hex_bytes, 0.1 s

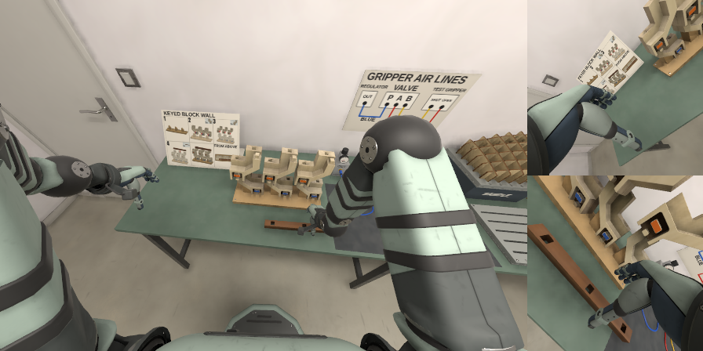R 186 632 322, 0 100 0, 1 0 100, 81, tips 12 -8 104, 18 87 105, 3 87 105, -11 88 102. L -324 399 294, 0 100 0, -2 0 -100, 79, tips 13 7 104, 17 -85 105, 3 -85 106, -11 -86 102. Base. Camera 727, 0 75 66, 100 0 0

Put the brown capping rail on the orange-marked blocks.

8008008008008008000008008008008008008008008008008008008008008008008008008000428008008008008008008008008008008008008708B67B6
